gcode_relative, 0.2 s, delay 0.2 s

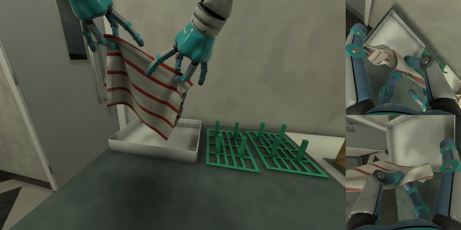R 535 34 255, 48 43 -77, -74 -26 -61, 0, tips 0 -8 121, 76 0 122, 0 4 118, -75 0 121. L 558 204 335, 59 -16 -79, 79 -11 61, 0, tips 0 9 122, 75 0 122, 0 -1 116, -76 0 122. Base. Head 6 20. Camera 169 9 285, 93 9 -34, 10 -100 0

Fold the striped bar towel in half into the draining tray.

T1 G91 G1 X5.9 Y-1.8 Z0.4 A-0.4 B-0.5 C-0.5 S0.0
T2 G91 G1 X5.6 Y0.6 Z-3.7 A-0.4 B0.0 C-0.5 S0.0
